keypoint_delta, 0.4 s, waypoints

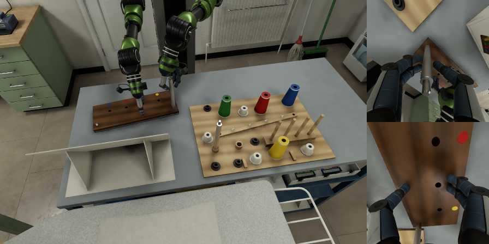R -229 775 689, 0 100 0, -22 0 98, 73, tips 0 -45 145, 12 45 146, -12 45 146. L -75 645 679, 0 100 0, -62 0 -78, 19, tips 0 19 145, 12 -19 146, -12 -17 146. Base. Camera 813, -3 80 60, 100 4 0

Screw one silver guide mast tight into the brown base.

R499506502499499504503499495t500500500i500499500m500499500 L501501500505500507494500492t500498501i500507501m500503500 B500500500
